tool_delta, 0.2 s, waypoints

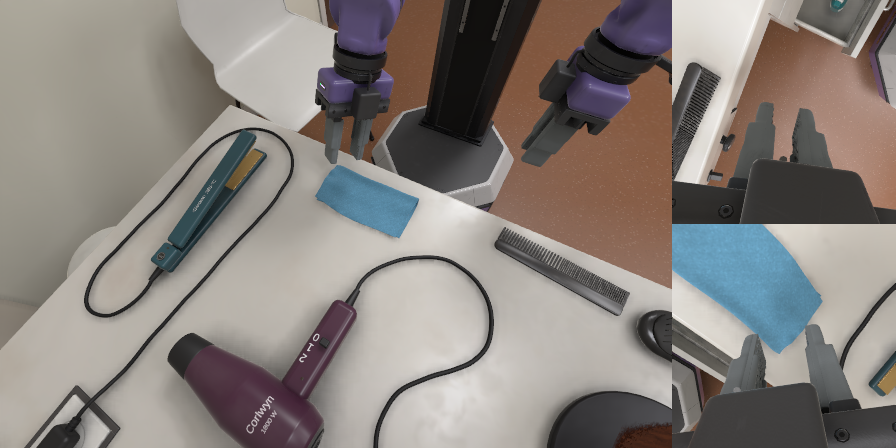R -35 412 336, -23 92 -31, -87 -34 -35, 34. L 239 398 300, -23 97 -12, 30 19 93, 18. Camera 1241, -10 89 44, 99 12 0

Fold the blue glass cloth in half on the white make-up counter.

R507504501505492523502 L484508497495499496500
